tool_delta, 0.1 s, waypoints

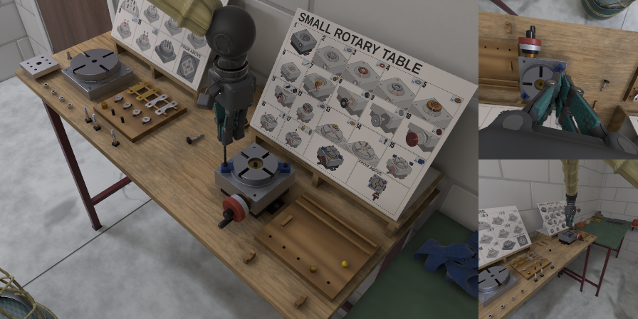R -16 610 676, -1 100 0, -57 -1 82, 4. Base. Camera 1650, 0 71 70, 100 0 0

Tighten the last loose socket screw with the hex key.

R501497500500499526496 B500500500
